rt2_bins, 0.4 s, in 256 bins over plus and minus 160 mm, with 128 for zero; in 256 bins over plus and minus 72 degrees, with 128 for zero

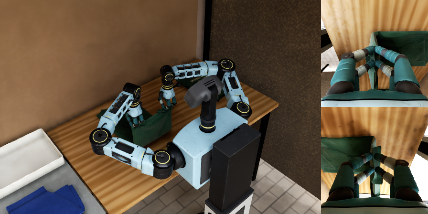R 458 -112 221, 5 0 -100, -100 0 -5, 1, tips 19 -10 129, 19 6 127, -19 8 128, -19 -8 128. L 461 105 221, 5 0 -100, 100 -1 5, 0, tips 19 7 128, 19 -6 128, -19 -5 127, -19 8 129. Base. Camera -634 753 1364, 62 -46 -64, -63 -78 -4

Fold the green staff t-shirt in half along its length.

0 128 128 128 128 128 128 254 128 128 128 128 128 128 128 128 128 128 128 128 128 128 128 128 128 128 255 128 128 128 128 128 128 128 128 128 128 128 127 164 128 128
